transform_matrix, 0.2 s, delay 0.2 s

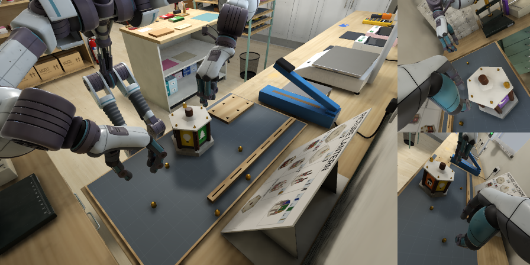R 784 -319 189, 0 0 -100, 25 97 0, 42, tips 22 27 153, 30 89 154, 6 89 154. L 716 13 209, 1 -5 -100, -26 96 -5, 16, tips 22 -32 154, 23 -83 155, 8 -54 93. Base. Camera 1161 -437 610, -57 49 -66, 70 71 -7
right matrix: -0.968 0.251 0.005 0.784 0.251 0.968 0.002 -0.319 -0.004 0.003 -1.000 0.189; gripper: 0.042; thumb: 0.022 0.027 0.153; index: 0.030 0.089 0.154; middle: 0.006 0.089 0.154
left matrix: -0.965 -0.264 0.012 0.716 -0.264 0.963 -0.053 0.013 0.003 -0.054 -0.999 0.209; gripper: 0.016; thumb: 0.022 -0.032 0.154; index: 0.023 -0.083 0.155; middle: 0.008 -0.054 0.093
base: 0.000 0.000 0.000

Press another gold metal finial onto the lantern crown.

right matrix: -0.968 0.251 0.004 0.784 0.251 0.968 0.003 -0.319 -0.003 0.004 -1.000 0.188
left matrix: -0.975 -0.220 0.012 0.787 -0.220 0.975 -0.039 0.034 -0.003 -0.040 -0.999 0.197; index: 0.022 -0.083 0.155
